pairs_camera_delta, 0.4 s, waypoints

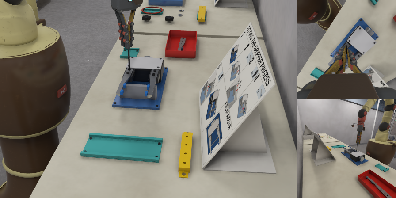R -73 -198 1374, 1 87 48, 82 -28 49, 4. Base. Camera 691, -1 -86 -50

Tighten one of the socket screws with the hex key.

position x=+1 y=+2 z=+2 rotation rx=+0.0 ry=+8.5 rz=+4.9 grip=-4 | base forward=+0 left=+0 turn_left=+0.0
